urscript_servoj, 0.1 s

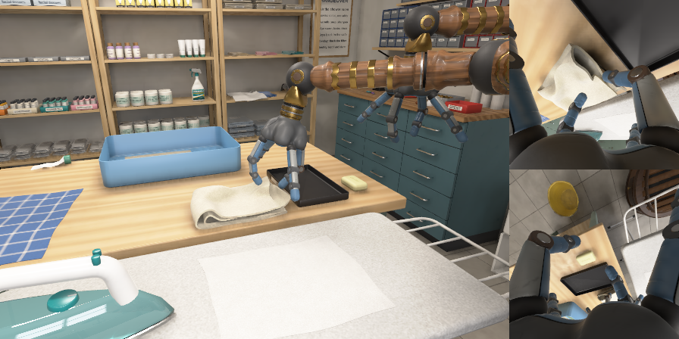R joints 31 99 -90 99 99 -88 -41, 678 -63 181, 0 0 -100, -34 94 0, 75, tips 0 -47 179, 146 0 157, 0 48 179, -145 0 158. L joints -45 87 95 92 -99 -73 45, 744 310 68, 0 30 -96, 0 -96 -30, 50, tips 0 35 179, 145 0 158, 0 -35 179, -146 0 158. Torso joints 302. Camera -67 622 424, 89 -29 -35, -32 -95 -2
servoj([0.5378, 1.7300, -1.5686, 1.7334, 1.7240, -1.5423, -0.7243]) # right
rq_move(157) # right
set_thumb([0.000, -0.047, 0.179]) # right
set_index([0.146, 0.000, 0.157]) # right
set_middle([0.000, 0.048, 0.179]) # right
set_ring([-0.145, 0.000, 0.158]) # right
servoj([-0.7827, 1.5256, 1.6514, 1.5975, -1.7315, -1.2712, 0.7933]) # left
rq_move(189) # left
set_thumb([0.000, 0.035, 0.179]) # left
set_index([0.145, 0.000, 0.158]) # left
set_middle([0.000, -0.035, 0.179]) # left
set_ring([-0.146, 0.000, 0.158]) # left
set_torso([0.302])

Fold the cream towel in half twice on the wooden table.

servoj([0.5380, 1.7370, -1.5613, 1.7311, 1.7322, -1.5486, -0.7259]) # right
set_thumb([0.000, -0.048, 0.179]) # right
set_index([0.146, 0.000, 0.158]) # right
set_ring([-0.146, 0.000, 0.157]) # right
servoj([-0.7796, 1.5780, 1.6753, 1.6016, -1.7381, -1.2895, 0.7822]) # left
set_index([0.146, 0.000, 0.157]) # left
set_torso([0.296])
